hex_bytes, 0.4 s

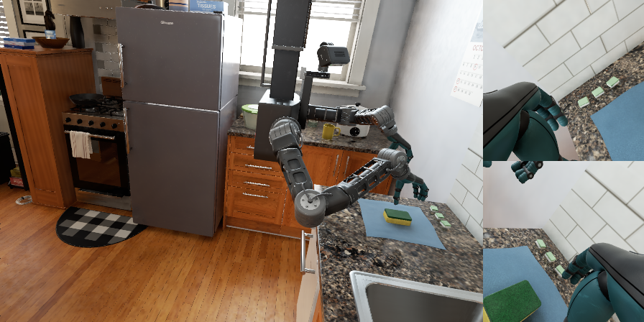R 686 554 1023, 17 98 0, 94 -17 29, 82, tips 15 -1 125, 21 96 126, 4 97 125, -12 97 122. L 731 491 1241, 0 100 0, -98 0 19, 50, tips 15 -16 124, 21 -80 125, 4 -82 125, -12 -80 122. Base. Camera 1597, 3 40 92, 100 -7 0

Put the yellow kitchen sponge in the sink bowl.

88484086B895840482202800800800800800800800800800800800800884A4AA728008008009087F68948168007D481880081C80D800800800800800800
